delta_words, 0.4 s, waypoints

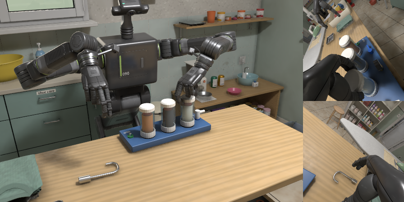R -176 375 856, 0 100 0, 41 0 -91, 90, tips 15 -6 125, 24 99 126, 7 99 126, -10 40 66, -21 39 60. L 127 435 1036, -1 100 0, 85 0 53, 50, tips 15 -11 125, 24 -75 126, 6 -77 125, -10 -42 56, -22 -41 51. Camera 576, -1 39 92, 100 3 0

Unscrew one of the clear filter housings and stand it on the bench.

R right 0 close 1t500500500i500500500m500500500r500500500l500500500 L right 3 up 3 ccw 17 tipright 1 close 15t501478497i498513498m500512497r499500501l500500500
